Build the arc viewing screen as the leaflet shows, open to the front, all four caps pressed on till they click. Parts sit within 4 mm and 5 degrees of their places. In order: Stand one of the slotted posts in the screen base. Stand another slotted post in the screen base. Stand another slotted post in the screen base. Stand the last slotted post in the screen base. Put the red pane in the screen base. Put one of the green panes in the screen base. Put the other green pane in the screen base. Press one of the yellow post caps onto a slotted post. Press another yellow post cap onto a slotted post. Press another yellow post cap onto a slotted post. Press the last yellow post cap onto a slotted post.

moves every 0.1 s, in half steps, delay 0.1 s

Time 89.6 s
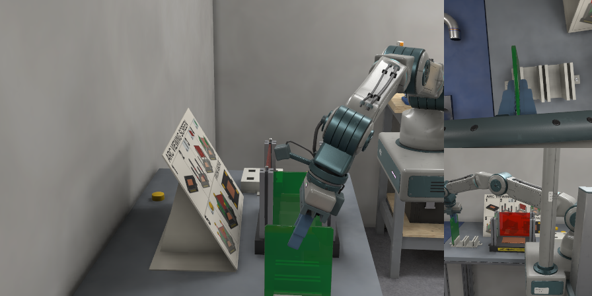C517 R529618485463593504512500599004e596551557

R504434517
R503442529
R503448541
R505452547
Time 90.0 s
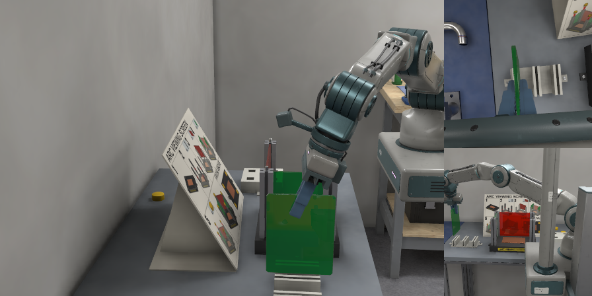C517 R530604489463593504512500599004e598541560

R505454547
R505456544
R506454542
R507452543
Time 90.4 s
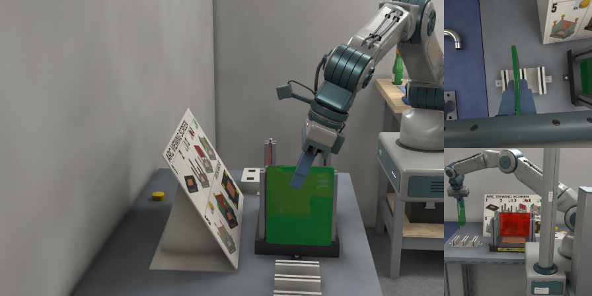C517 R531594499463593504512500599004e601526568

R506450546
R506448549
R506448549
R506450549
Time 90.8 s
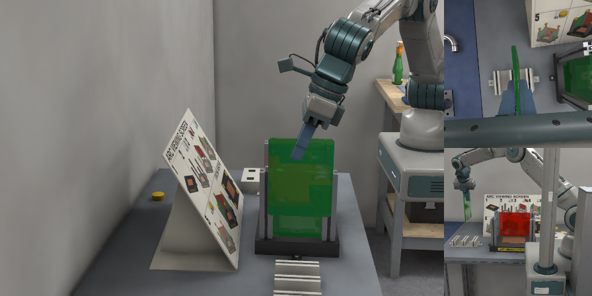C517 R532583508463593504512500599004e604514576

R508452548
R506452546
R505454547
R504462550
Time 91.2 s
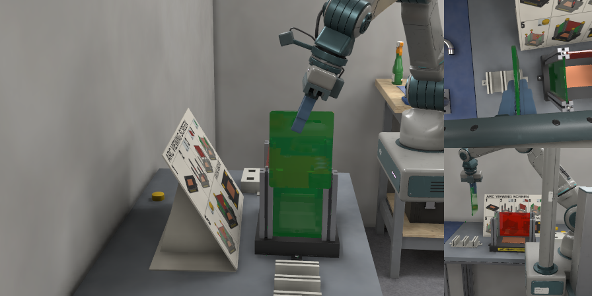C517 R534573519463593504512500599004e608505585

R506470553
R509482557
R509492561
R507496565
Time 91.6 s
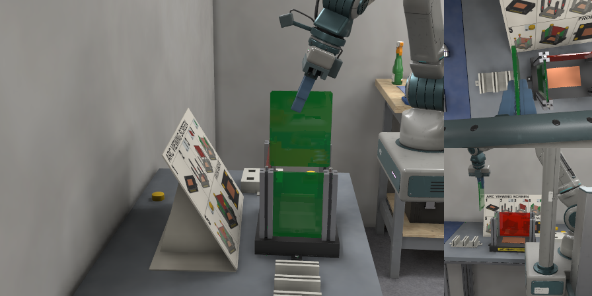C517 R535567530463593504512500599004e612498595

R506496568
R509496568
R509496568
R510498565
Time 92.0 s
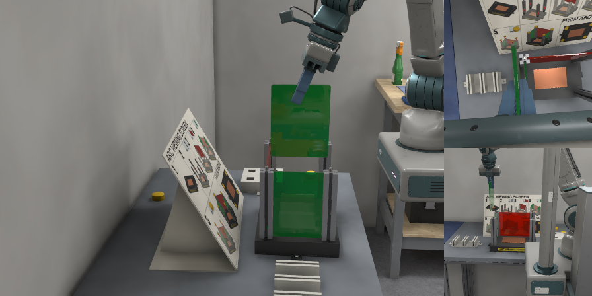C517 R537566544463593504512500599004e617492605

R510498563
R509496564
R508496567
R509500568
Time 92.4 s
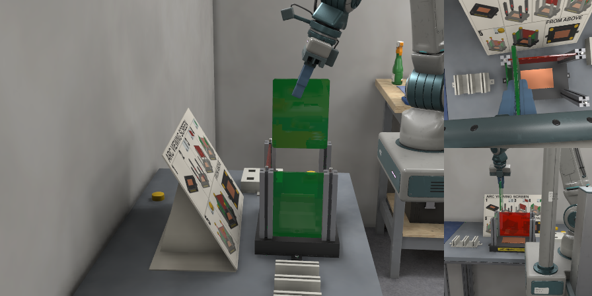C517 R538566559463593504512500599004e622488614

R509500568
R508498567
R508498567
R507498565
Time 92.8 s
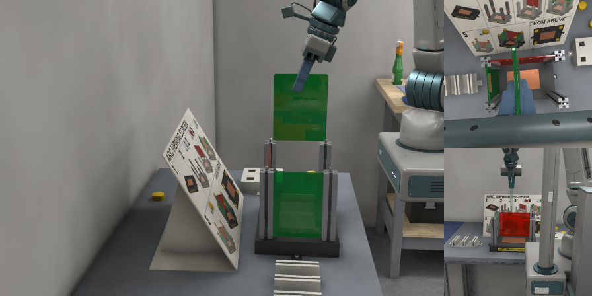C517 R540566573463593504512500599004e628485623

R507500565
R507500565
R508500567
R510500565
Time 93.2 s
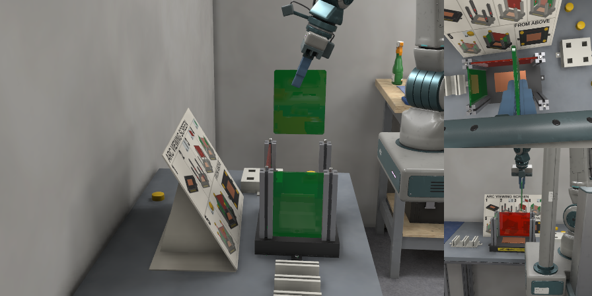C517 R542566588463593504512500599004e634484631

R509504561
R505518544
R503534527
R501536512
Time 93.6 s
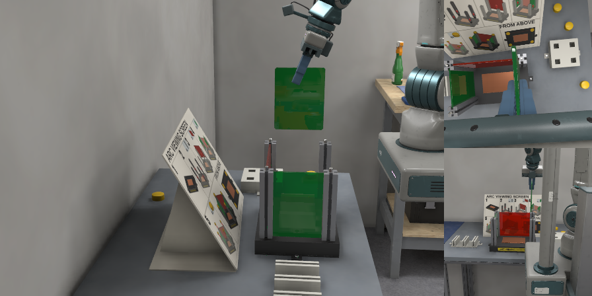C517 R543568600463593504512500599004e638483636

R502528503
R503514501
hold
hold
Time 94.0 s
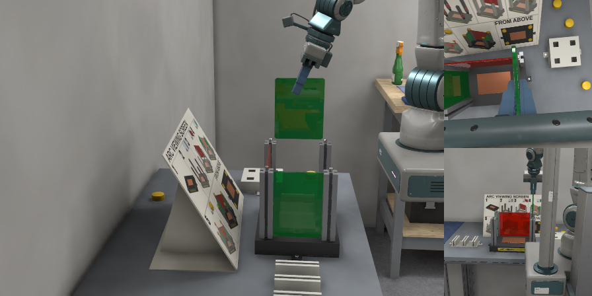C517 R544574602463593504512500599004e637483635

hold
R500500500
R497502499
R496506501
R497508502
R498510501
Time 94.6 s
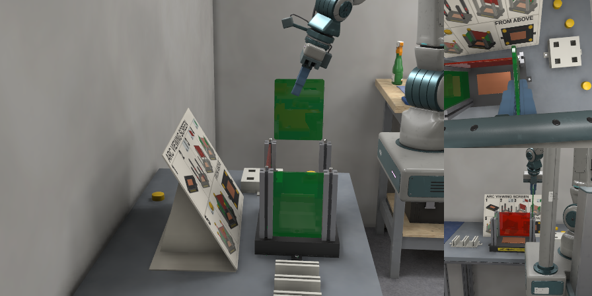C517 R543574602463593504512500599004e637483635

R499508503
R499508503
R501510502
R500512500
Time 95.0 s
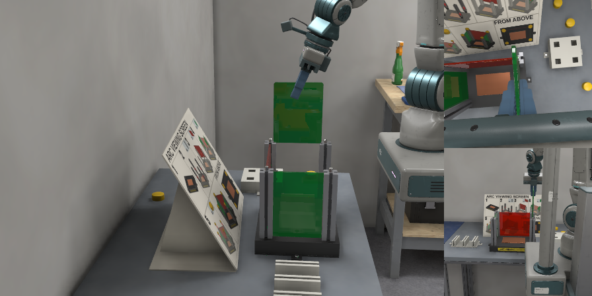C517 R543577602463593504512500599004e636484634

R499512498
R499510498
R502510499
R502510499
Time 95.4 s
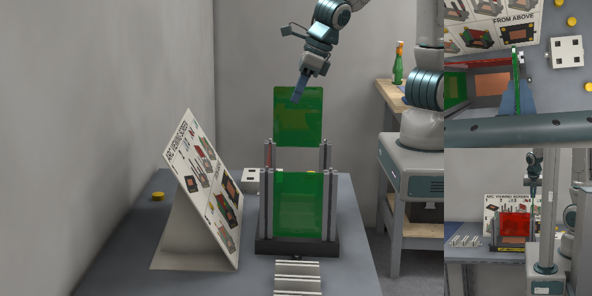C517 R543579602463593504512500599004e635484633

R500512500
R500512500
R500510500
R500508500
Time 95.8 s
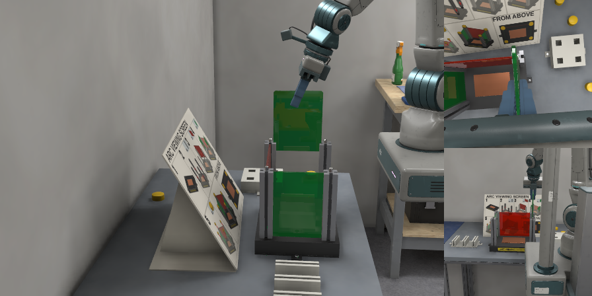C517 R543582602463593504512500599004e633484632

R500510500
R500512500
R500510500
R500510500
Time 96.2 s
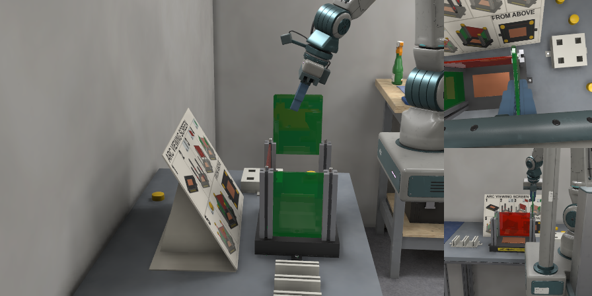C517 R543584602463593504512500599004e632484631

R500510500
R500512500
R501510502
R501510502
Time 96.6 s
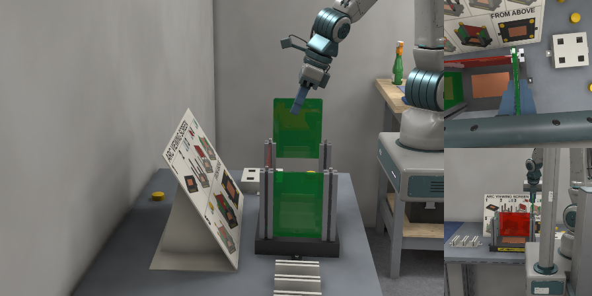C517 R543587602463593504512500599004e631484630

R501510502
R500510500
R500510500
R500512500
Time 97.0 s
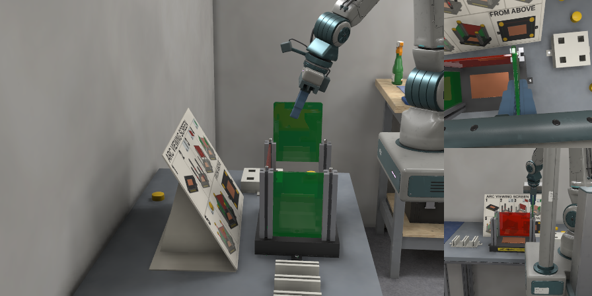C517 R543589602463593504512500599004e630484630

R500512500
R500512500
R501510502
R501510502
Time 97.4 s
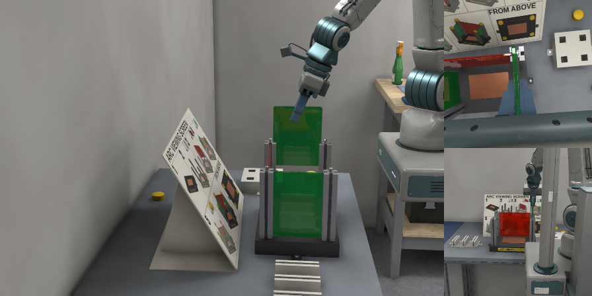C517 R543592602463593504512500599004e629485629

R501510502
R500510500
R500510500
R501510502
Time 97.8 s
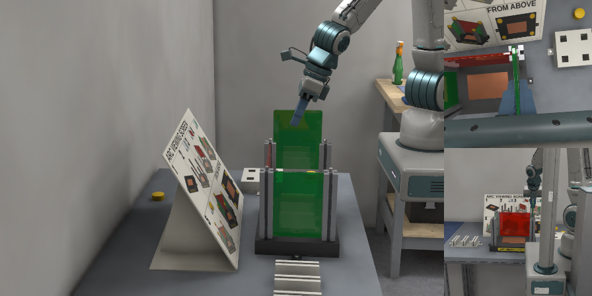C517 R543594602463593504512500599004e627485628

R501510502
R500510500
R500512500
R500512500
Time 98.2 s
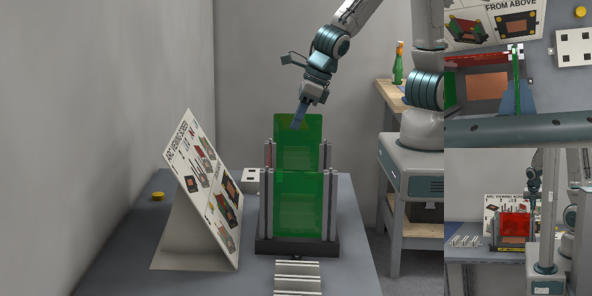C517 R543597602463593504512500599004e626485627

R500510500
R500510500
R500510500
R501510502
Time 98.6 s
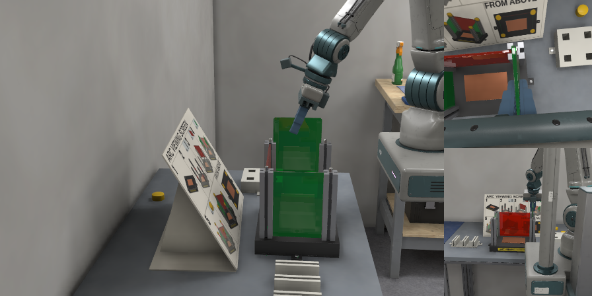C517 R543599602463593504512500599004e624486625

R501510502
R501512502
R500512500
R500512500
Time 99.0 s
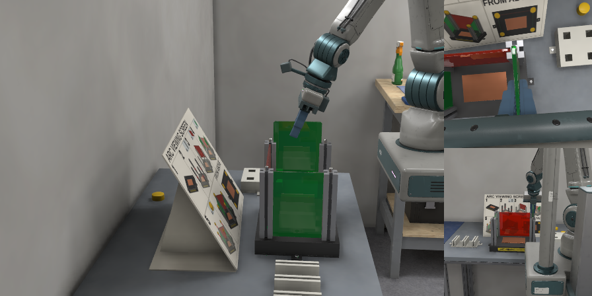C517 R543602602463593504512500599004e623486624

R500510500
R502510499
R502512499
R502512499
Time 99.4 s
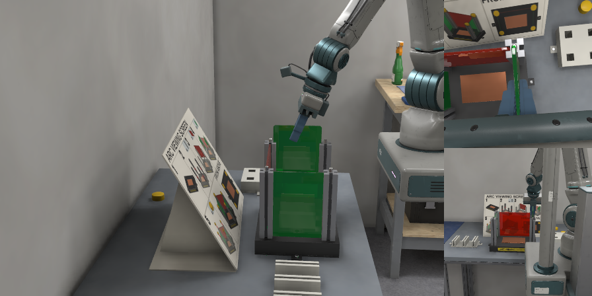C517 R543605602463593504512500599004e621487623

R501510502
R501510502
R501512502
R500512500
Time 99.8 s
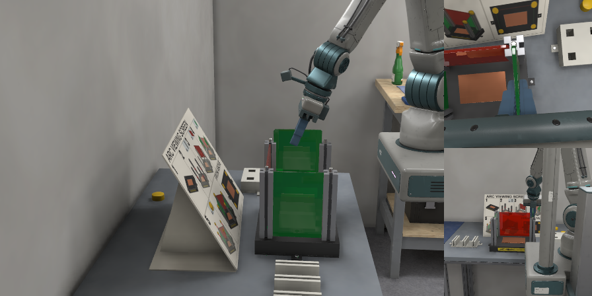C517 R543607602463593504512500599004e620487621

R500510500
R500510500
R500512500
R500512500
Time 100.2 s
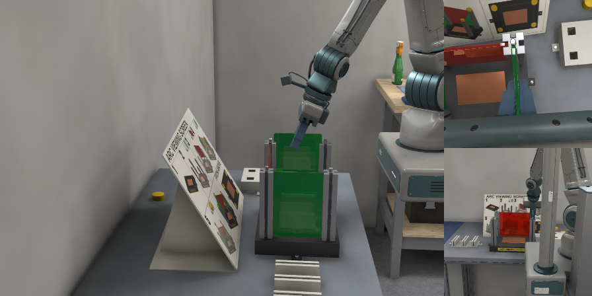C517 R543610602463593504512500599004e618488620

R500510500
R501508502
R499510503
R498510501
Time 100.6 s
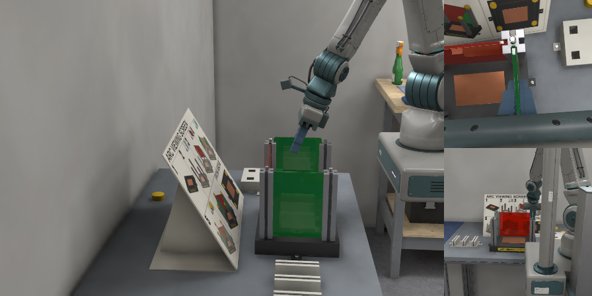C517 R543612602463593504512500599004e616489618

R500510500
R500508500
R500510500
R500510500
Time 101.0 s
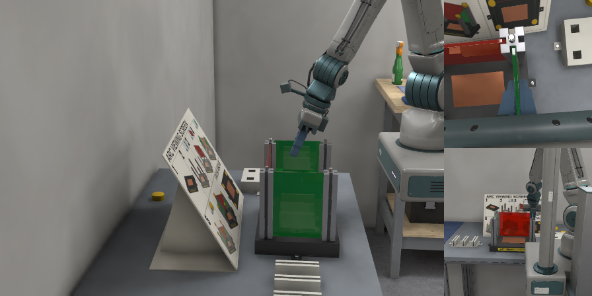C517 R543615602463593504512500599004e615489616

R500510500
R500510500
R501512502
R500500500
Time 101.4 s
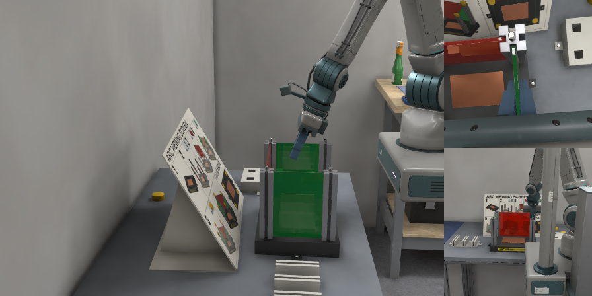C517 R543616602463593504512500599004e614490615

hold
hold
hold
hold
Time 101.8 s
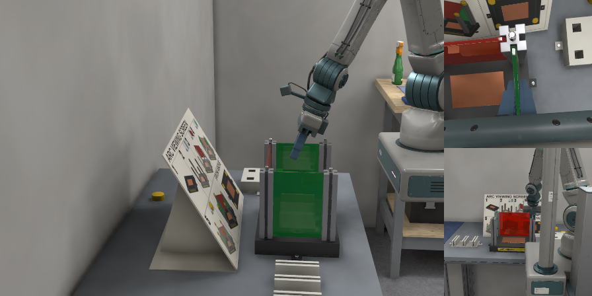C517 R543616602463593504512500599004e614490615

hold
R501500502500500500521
hold
hold
hold
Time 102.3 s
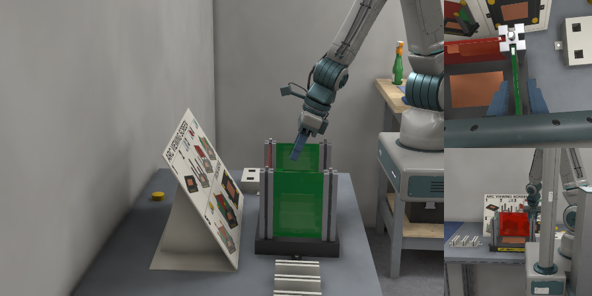C517 R543616602463593504512500599025e614490615

hold
hold
R500496500
R500482500
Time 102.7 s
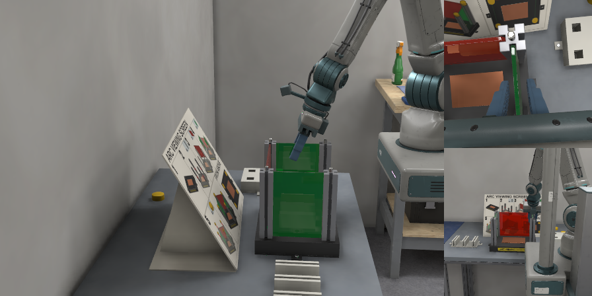C517 R543616602463593504512500599025e614490615

R499464498
R500446500
R501434502
R503436508
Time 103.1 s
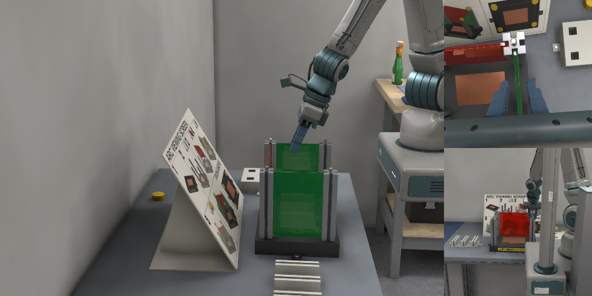C517 R543609602463593504512500599025e618488620

R506448520
R509466539
R513480556
R517494566
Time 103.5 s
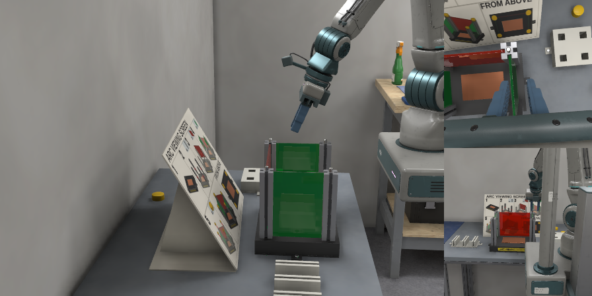C517 R544597607463593504512500599025e627485629

R517502570
R519508572
R520514571502500499505
R522524567500500493500
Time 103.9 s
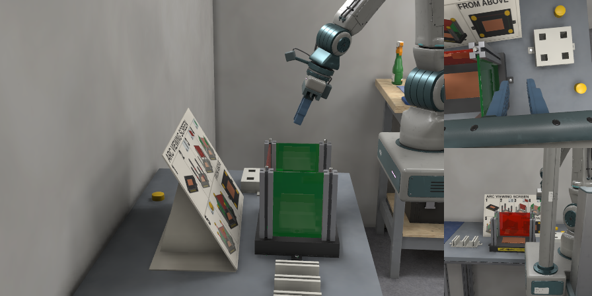C517 R548597621463593504512500599025e633484635

R523532564498500487505
R519540564497500485500
R517544563497500485504
R518546560500500486500
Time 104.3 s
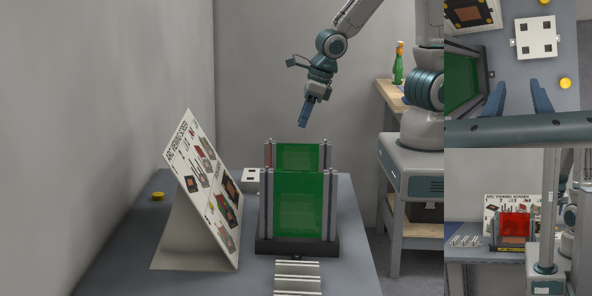C517 R553604636471596503511501599035e631484635

R521544558500500486505
R525544556499500484500
R527544556499500484504
R524546558499500484500
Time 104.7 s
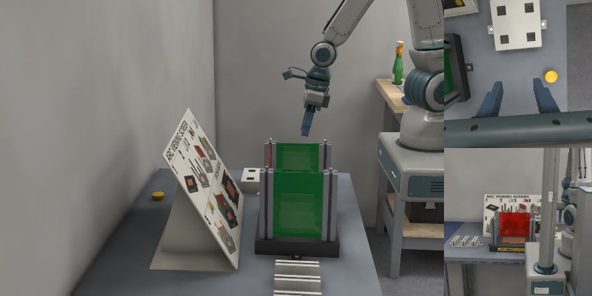C517 R557614648482598502512500599044e620486635

R522546559497500485505
R521548558497500485500
R521550558500500486500
R519554547499500488500
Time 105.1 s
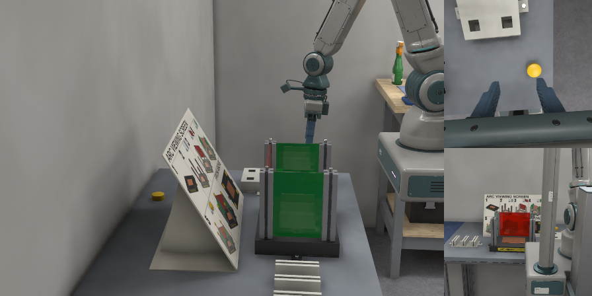C517 R563624661493600500512501599053e607490639

R516558535499500491500
R510560522
R507564510501500497503
R501568502
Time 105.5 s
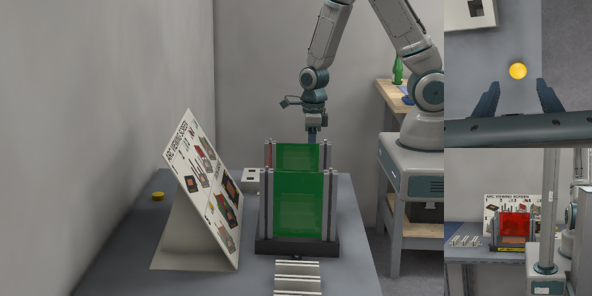C517 R566637669500600499512501599053e594497647

R498568497
R498554497
R501536497
R501516497
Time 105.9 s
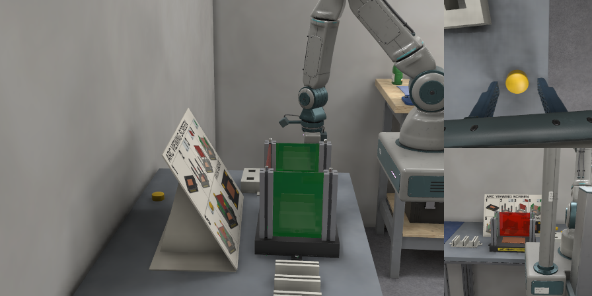C517 R566651669501600500512500599056e582506655

hold
R500500500
hold
R500500500500500500494
R500504500
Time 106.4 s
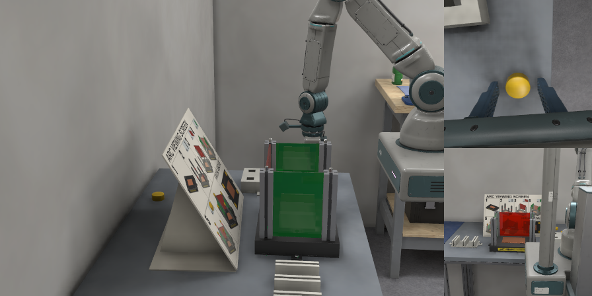C517 R566653669501600500512500599056e581508657

R500506500500500500460
R500506500500500500460
R500504500500500500490
R500504500500500500490
